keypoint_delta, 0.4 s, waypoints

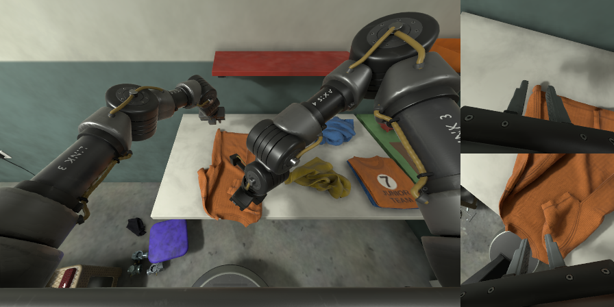R 31 497 245, -23 95 19, 63 0 78, 27. L -74 510 667, 6 82 57, 100 -5 -3, 32. Base. Head 0 49. Camera 1393, 0 75 66, 100 0 0

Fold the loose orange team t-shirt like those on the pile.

R399502591475484547497484538 L473505502537487494548500503 B500500500
